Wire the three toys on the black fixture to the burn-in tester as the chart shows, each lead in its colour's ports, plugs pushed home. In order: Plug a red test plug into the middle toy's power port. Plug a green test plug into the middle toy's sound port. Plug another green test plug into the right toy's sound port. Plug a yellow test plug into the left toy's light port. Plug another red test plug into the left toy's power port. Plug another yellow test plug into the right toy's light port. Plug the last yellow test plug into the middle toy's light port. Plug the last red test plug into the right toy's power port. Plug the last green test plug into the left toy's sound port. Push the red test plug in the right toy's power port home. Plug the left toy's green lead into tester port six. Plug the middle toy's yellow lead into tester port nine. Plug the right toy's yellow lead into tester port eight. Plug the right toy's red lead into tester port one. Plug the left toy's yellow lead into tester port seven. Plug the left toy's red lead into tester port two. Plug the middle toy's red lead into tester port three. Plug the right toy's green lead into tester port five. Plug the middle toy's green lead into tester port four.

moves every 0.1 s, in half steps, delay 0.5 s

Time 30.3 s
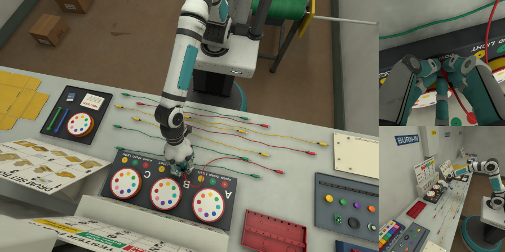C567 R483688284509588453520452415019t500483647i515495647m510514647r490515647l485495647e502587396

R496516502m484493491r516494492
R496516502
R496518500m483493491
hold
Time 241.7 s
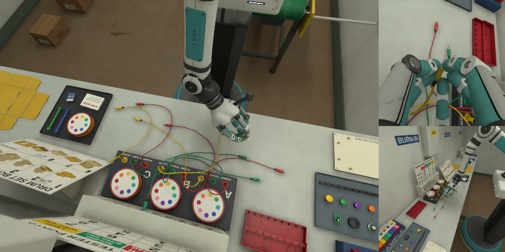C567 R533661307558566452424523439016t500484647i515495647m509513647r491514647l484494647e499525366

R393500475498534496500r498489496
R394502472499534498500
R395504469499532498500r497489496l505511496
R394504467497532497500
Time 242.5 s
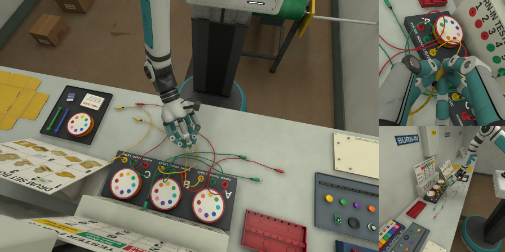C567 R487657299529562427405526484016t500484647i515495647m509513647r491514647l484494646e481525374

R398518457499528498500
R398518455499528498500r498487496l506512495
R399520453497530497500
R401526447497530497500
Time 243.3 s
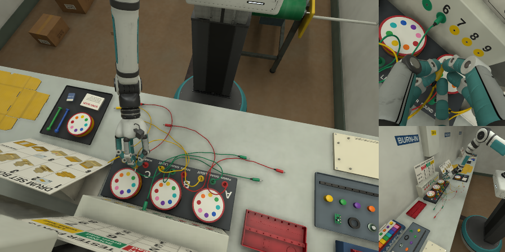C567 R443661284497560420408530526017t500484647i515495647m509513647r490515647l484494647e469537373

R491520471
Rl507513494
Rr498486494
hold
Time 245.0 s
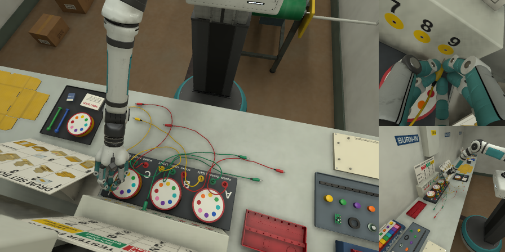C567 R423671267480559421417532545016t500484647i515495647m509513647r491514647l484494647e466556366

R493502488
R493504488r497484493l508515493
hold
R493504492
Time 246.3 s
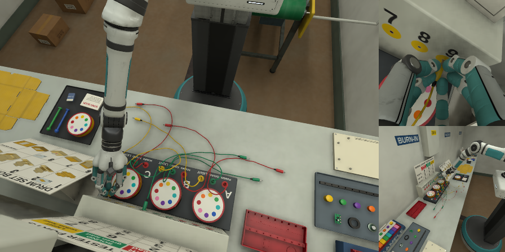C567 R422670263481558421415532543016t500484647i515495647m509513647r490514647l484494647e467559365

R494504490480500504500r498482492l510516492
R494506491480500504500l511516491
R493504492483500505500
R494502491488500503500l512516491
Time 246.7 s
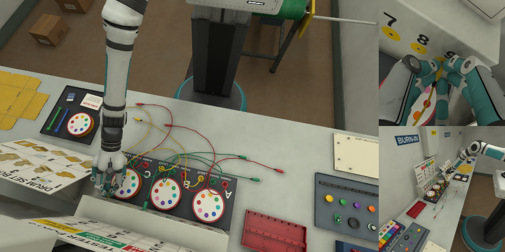C567 R422669263481557420416532543016t500484647i515495647m509513647r490514647l484494647e467558366

hold
R494502491r499481491
Rl513516490
Rt500498500i502499500m502502500r498483491l511516490
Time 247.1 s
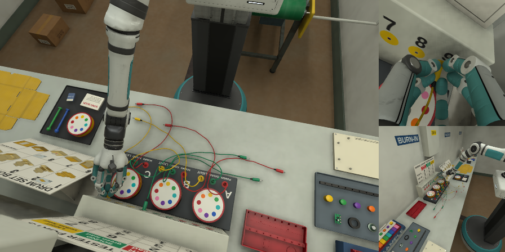C567 R422669262480547414415535539017t500484647i515495647m509513647r490514647l483494647e466561365

R495504493496500502500t500495500i506498500m504505500r496486492l508515491
R496508495493500505500t500492500i509497500m505507500r493490492l504513491
R497512497492498507500t500492500i508498500m505507500r492491493l502512491
R498516501490498508500r492492494l502512492
R500524504489498509500r492492495l502511494
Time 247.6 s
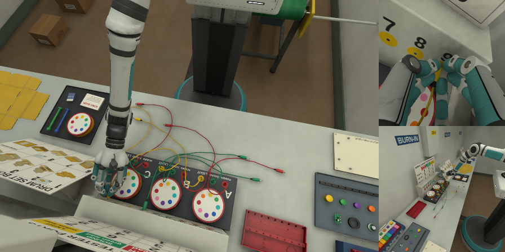C567 R422669262479543412414535537017t500484647i515495647m509513647r490514647l482494647e465563365

R503532507489498509500r492493497l502511495
R504534509492500507500r492494498l500510497
R502536510496500506500r491495500l498510499
R502530506r491496501l496510500
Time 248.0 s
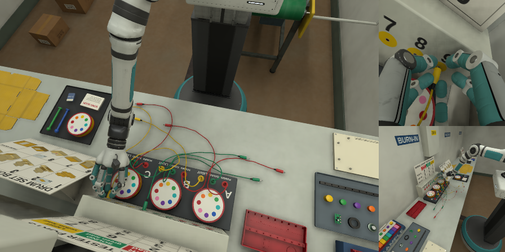C567 R422669262478539410413534536028t500476647i522493646m514518646r487516644l480495645e465565365

Rr501504504l496500504
Rr504506504l496497504
R497506497l497494503
Rt500502500i498500500m499499500r503504501l501492502
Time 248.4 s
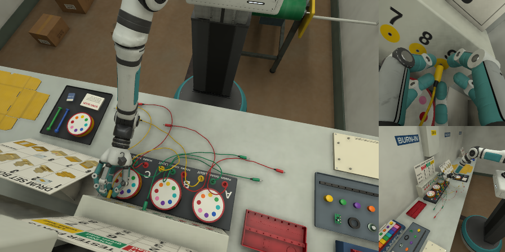C567 R423673263477529407410530532033t500474647i524492646m515521647r483513641l480499641e465571365

Rt500505500i495501500m497496500r504499500l505495501
Rt500505500r504497500
Rt500505500i495502500m497496500l505500500
Rt500505500i495502500m497496500r503496500l505501500
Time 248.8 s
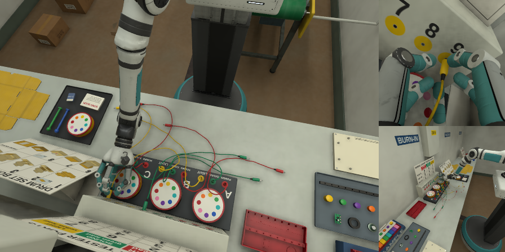C567 R423674264476528407410529532036t500474647i524492646m515521647r482518646l475500645e465573365

Rt500505500i495502500m497496500r503496500l505502500
Rt500505500i495502500m497496500r503496500l505502500
Rt500505500i495502500m497496500r503496500l505502500
Rt500505500i495502500m497496500r503496500l505502500
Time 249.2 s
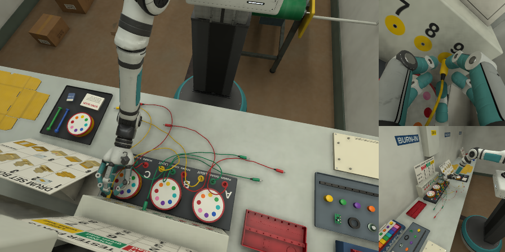C567 R423674264476528407410529532030t500478647i521493647m514519647r486519647l478493647e465573365

Rt500505500i499500500m497495500r503496500l506502500
Rt500505500i500500499m496495500r504496500l506502500
Rt500501499m499499499r504495499l506502499
R496506495t500502499i498501499m498497498r502498499l503501499
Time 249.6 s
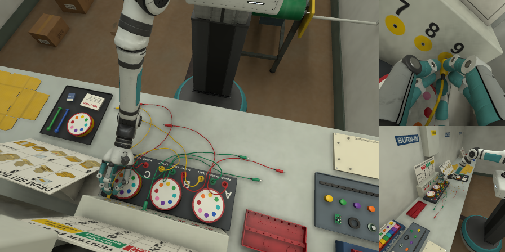C567 R423674264476528407410529532017t500484647i515495647m510514647r489514647l484495647e465573365

R494504491t500515491i481506489m487483487r511485488l519506487
R495504487t500523485i470510479m481474477r517476478l530509476
R493502483t500525483i468510476m479472474r519474475l532510473
R492502481t500527481i467511472m478470470r520472471l534510469
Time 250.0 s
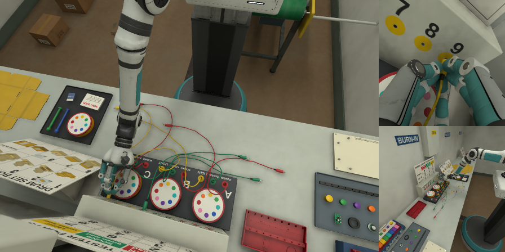C567 R423674264477528407410529532010t500488648i514495647m508511648r492511648l489497648e465573365

R492504480t500529478i464511468m477467465r522470466l537511465
R491504478t500529477i463512466m476466463r523469464l538511463
Rr523469465
hold
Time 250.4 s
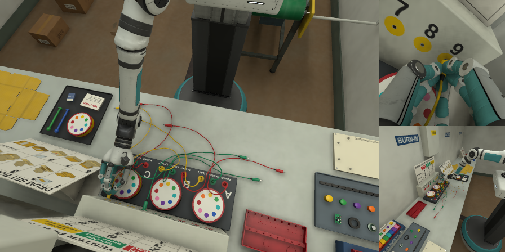C567 R423674264477528407410529532006t500490647i512496646m507510647r494509646l491497647e465573365

hold
R493504488t500528479i464511468m477467465r522470467l537511465
Rt500518487i475507480m484477478r515479479l525507478
R494504490t500498497i497500495m498496494r501498495l502500494
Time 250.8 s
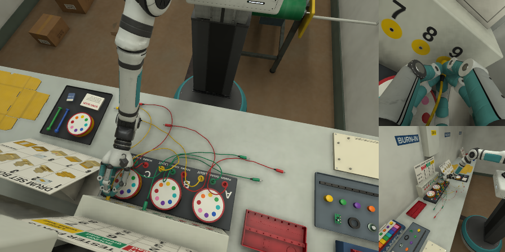C567 R423674262477528407410529532005t500490646i511497646m507510647r494509646l491498646e465574365

R494504491t500485500i512496501m508510500r492511500l486495500
R496504495t500483501i515495502m510512501r491514502l484494501
R500504500t500484502i516495503m510514502r490515503l483494502
R501504508t500494500i507498501m505507501r496507501l492497501
R501504513t500499500i501500500m501502500r499501500l498500500
R499498513t500502500m499499500
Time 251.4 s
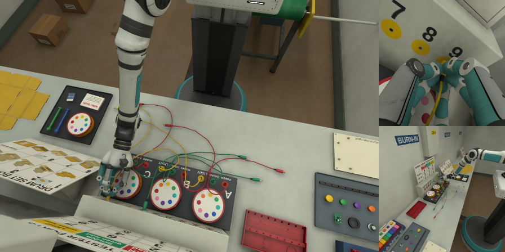C567 R422674262477528407410529532008t500488645i512496644m507510645r493509645l489497645e465574364

R498492512
R499486507
R498482505
R496476502
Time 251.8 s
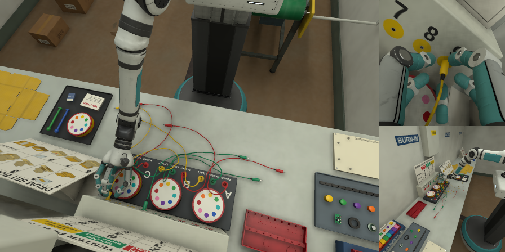C567 R423674263477528407410529532040t500472646i526491647m516523646r484523647l474491646e465573364

R498474501
R500470504
R498470512499502498500
R500466526501506497500
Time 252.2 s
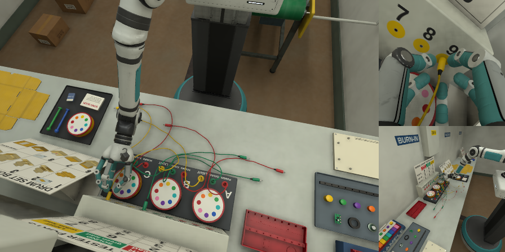C567 R424670266476528407410529532037t500474646i525492646m515521646r484521646l475492646e465569365

R500462543505512496500
R493466568508522493500
R486476588508530488500
R482482594508534488500
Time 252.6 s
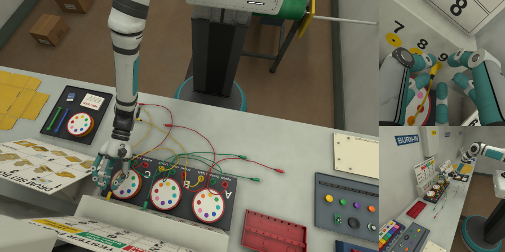C567 R424663268476528407410529532036t500474646i525492646m515521646r484521646l475492646e465561366

R477486593510536487500
R476494594512538487500
R474502597510538487500
R474514597510538487500
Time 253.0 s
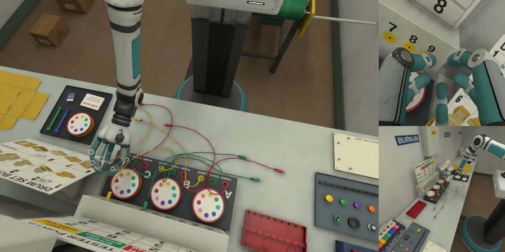C567 R424655281466533412416532544036t500474646i525492646m515521646r484521646l475492646e466547370

R475524592512538487500
R477534587513538488500
R479542586511538489500
R481550586510536487500
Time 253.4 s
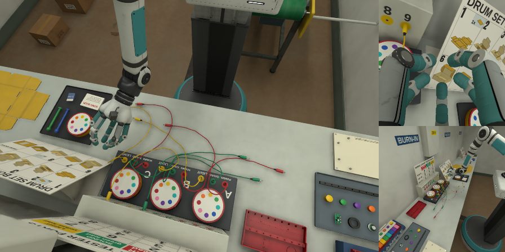C567 R419652303448543426434535567036t500474646i525492646m515521646r484521646l475492646e469533375

R479558586510536487500
R477566581511536489500
R477570576511536489500
R479574571510536487500
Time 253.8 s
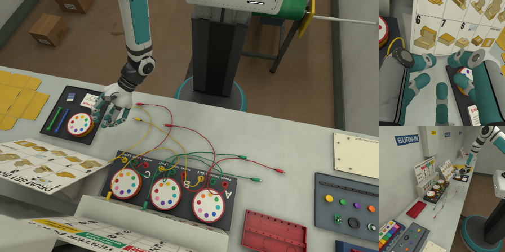C567 R414655322436552444455534583036t500474646i525492646m515521646r484521646l475492646e469528379

R481578566510534487500
R485580543509528490500
R491576521508522493500
R495560504505514496500
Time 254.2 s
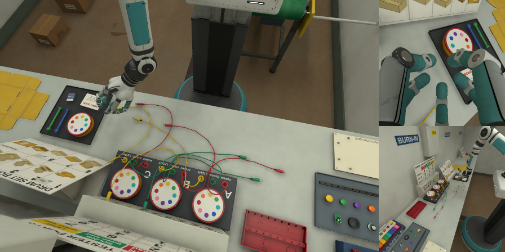C567 R410667341428561466482531593036t500474646i525492646m515521646r484521646l475492646e466532379

R497544497503508497500
R496524495
R497510497
hold
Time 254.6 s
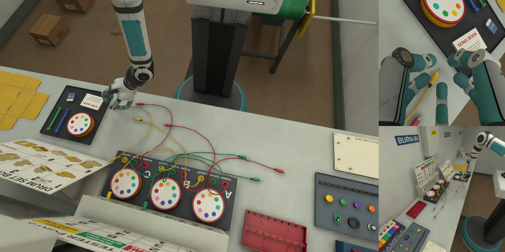C567 R406685357429569490509524597036t500474646i525492646m515521646r484521646l475492646e460542377

hold
R493512505
R492520512
R494528511
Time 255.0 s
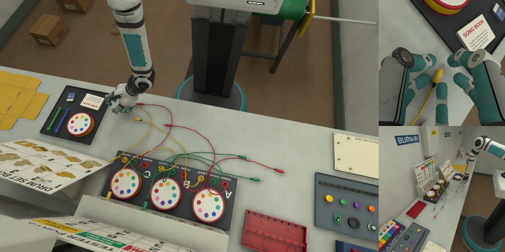C567 R406692357429571495515522596036t500474646i525492646m515521646r484521646l475492646e459550374

R496532506
R496528502
R497522499
hold
Rl500500501
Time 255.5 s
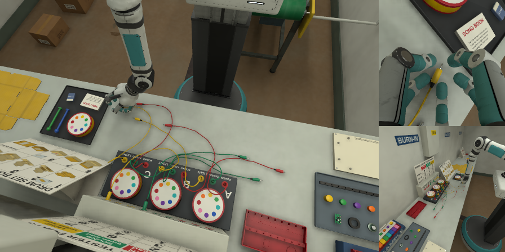C567 R405694359430571495515522596036t500474646i525492646m515521646r484521646l475492646e458552375

Rl499500501
hold
Rt500501500i499500500m499499500r499499501l500500501
R497510499t500505500i495501500m497496500r501496501l503501501
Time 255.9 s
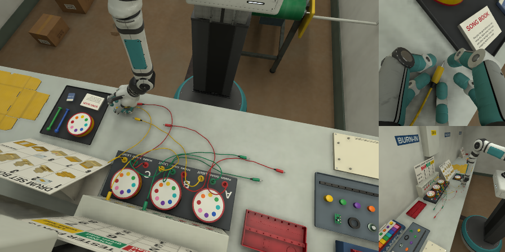C567 R405698360429571495515522596036t500474646i525492646m515521646r485521646l476492646e457556374

R497512499t500508500i492502500m495493500r502496501
R497514497t500505500i495501500m497496500r502496500l504502500
R495514498t500505500i495502500m497496500r502496500l504502500
Rt500504500i496502500m498497500l503502501
Rt500503499i495502498m497496498r500497499l501503499
R497500497t500507497i490503495m494491495r503492496l506505496
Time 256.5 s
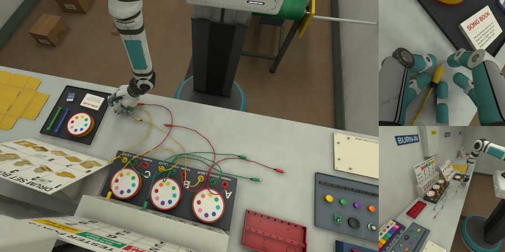C567 R405699360430571495515522596033t500475647i524492647m514520646r487519646l478492646e457557374

R497488497t500509495i487504492m492488492r506488493l511507493
R497474497t500508496m493490494
R497470499i493503496m495494496
R497478497m496495497
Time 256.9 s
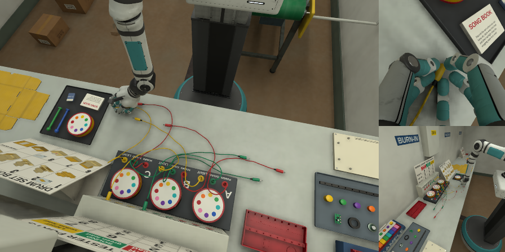C567 R405700360430571495515522596020t500482647i518494647m511516647r492515646l484492646e456558374

R497490499
R497498497t500495503i506499504m504505504r495500503l496503503
Rl495503503
Rr494499502l495504503
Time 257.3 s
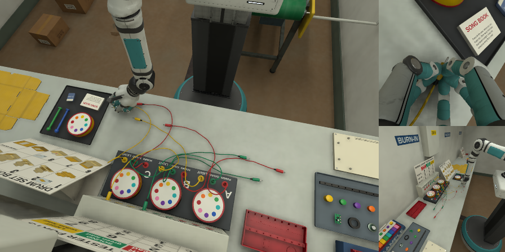C567 R405697359430571495515522596008t500488644i510496643m506508643r495514645l488492644e457554375

hold
Rr497496499l500504500
hold
Rr499495499l502504499
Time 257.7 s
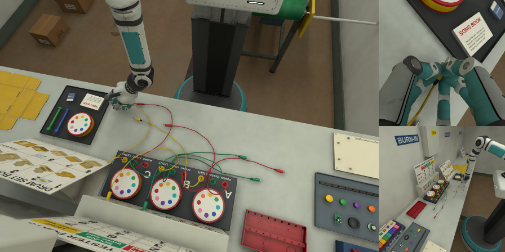C567 R405692360430571495515522596008t500489644i509496643m505508643r495514645l488493644e458550376

R497488497500498500500r500495498l503504498
R499462498500494500500r500494498l504505498
R502434495501486502500l504505497
R507412486501480502500r501494498l505505497
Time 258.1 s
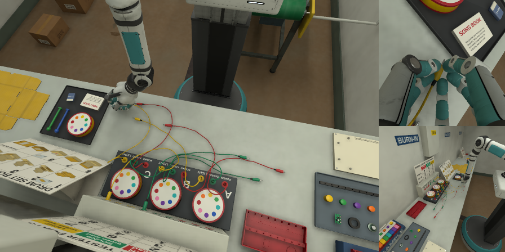C567 R405692360430571495515522596018t500484647i515495647m509512647r489516648l481494649e458550376

R518410469501472502500r501493497
R527424450502466504500l505505497
R534442434502460506500r500493497
R539456426502458504500r500493497l505506497
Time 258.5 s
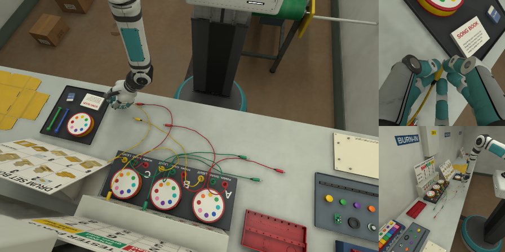C567 R405688359429571493513522597018t500484647i515495647m509512647r489515648l482494648e458546377

R540466423500458504500r500492497l505506497
R538472418500458504500l505507496
R536480412502458504500
R533488407500460504500r499492497
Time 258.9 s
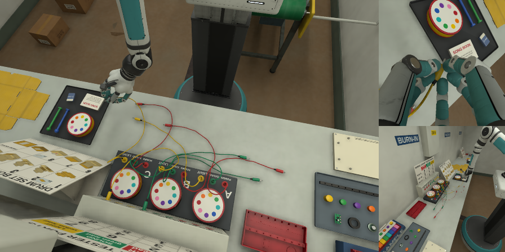C567 R409670355430569481496522598017t500484647i515495647m509513647r490515648l483494648e465529382

R532498403499462503500l504507497
R527504396499464503500r499491497
R524510393501466502500l504508497
R523514391501470502500r498491497
